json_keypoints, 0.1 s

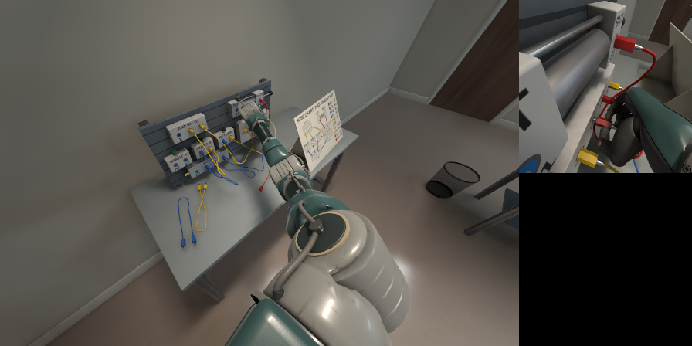R 619 -659 927, 45 -6 -89, -14 -99 0, 2, tips 17 34 106, 18 59 107, 6 43 67, -10 42 59, -22 40 54. Base. Head -51 48. Camera 103 -68 1450, 42 -52 -75, -78 -63 0
{"arm": {"points": [565.1, -652.3, 1033.9, 620.5, -648.4, 926.9, 617.5, -670.4, 926.9], "thumb": [16.7, 34.1, 106.2], "index": [18.2, 59.3, 107.2], "middle": [6.2, 43.4, 67.3], "ring": [-10.2, 42.1, 59.3], "little": [-21.7, 40.1, 53.8]}, "base": [0.0, 0.0, 0.000], "head": [-0.889, 0.836]}

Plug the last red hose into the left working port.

{"arm": {"points": [551.9, -651.4, 1033.4, 607.7, -644.0, 926.4, 603.5, -673.3, 926.2], "thumb": [17.7, 29.0, 107.3], "index": [17.2, 64.9, 107.4], "middle": [6.2, 43.0, 70.1], "ring": [-10.3, 40.1, 65.2], "little": [-21.1, 39.6, 59.0]}, "base": [0.1, 0.1, 0.001]}
